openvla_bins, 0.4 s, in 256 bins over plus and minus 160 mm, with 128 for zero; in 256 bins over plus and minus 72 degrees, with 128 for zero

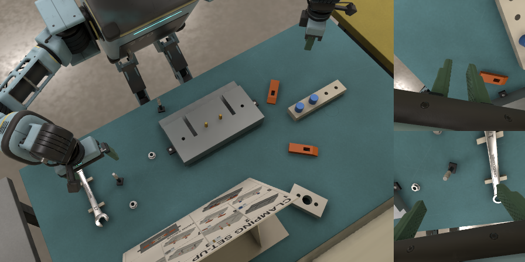R -276 97 946, 18 34 92, -88 48 -1, 110. L 348 -276 1077, 7 44 90, -24 88 -41, 24. Base. Camera 1002, -6 -43 -90

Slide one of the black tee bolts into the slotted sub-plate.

149 127 121 120 119 127 255 128 128 128 128 128 128 55 128 128 128
